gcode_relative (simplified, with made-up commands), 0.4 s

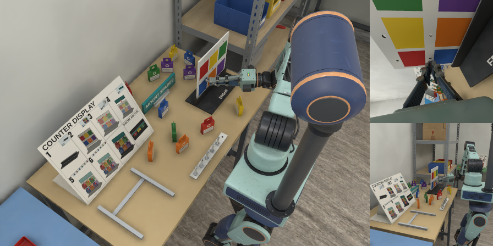R 402 -296 958, 87 47 -13, 0 -26 -96, 6. Base. Camera -75 672 2018, 34 -52 -79, -84 -55 0

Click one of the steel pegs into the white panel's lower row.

G91 G1 X15.3 Y0.9 Z1.0 A-2.4 B0.1 C-0.4 S0.0
